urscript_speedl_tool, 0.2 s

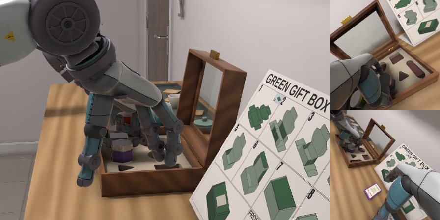R -52 259 672, 0 100 0, 74 0 67, 119, tips 21 -14 152, 30 130 154, 6 130 155. L -95 369 1059, 0 100 -1, -98 0 -17, 25, tips 25 -27 133, 25 -89 135, 9 -55 81. Base. Camera 423, 0 26 97, 100 -1 0

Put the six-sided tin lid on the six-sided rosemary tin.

speedl(in_tool([0.000, 0.000, 0.000, 0.00, 0.00, 0.00]), a=5) # right
rq_move(0) # right
set_thumb([0.000, 0.000, 0.000]) # right
set_index([0.000, 0.000, 0.000]) # right
set_middle([0.000, 0.000, 0.000]) # right
speedl(in_tool([0.000, -0.001, 0.013, 0.00, 0.00, 0.00]), a=5) # left
rq_move(235) # left
set_thumb([0.000, 0.000, 0.000]) # left
set_index([0.000, 0.000, 0.000]) # left
set_middle([0.000, 0.000, 0.000]) # left
set_base([0.000, 0.000, 0.00])
